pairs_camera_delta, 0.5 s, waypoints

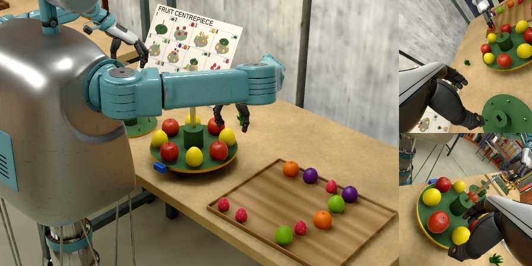R 95 -23 1790, 2 86 51, -87 -23 43, 63, tips 15 8 124, 21 86 125, 4 86 125. L -229 -223 1976, 2 86 51, -100 2 1, 72, tips 15 -4 125, 21 -91 126, 4 -92 125. Base. Camera 1897, -2 -86 -51

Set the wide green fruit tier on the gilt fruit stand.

R: position x=+63 y=+107 z=-162 rotation rx=+0.7 ry=+27.1 rz=+16.1 grip=+1 thumb thumb_x=+0 thumb_y=+0 thumb_z=+0 index index_x=+0 index_y=+0 index_z=+0 middle middle_x=+0 middle_y=+0 middle_z=+0 | L: position x=-6 y=+81 z=+56 rotation rx=-0.3 ry=-19.1 rz=-11.1 grip=-3 thumb thumb_x=+0 thumb_y=+0 thumb_z=+0 index index_x=+0 index_y=+1 index_z=+0 middle middle_x=+0 middle_y=+3 middle_z=+0 | base forward=+0 left=+0 turn_left=+0.0
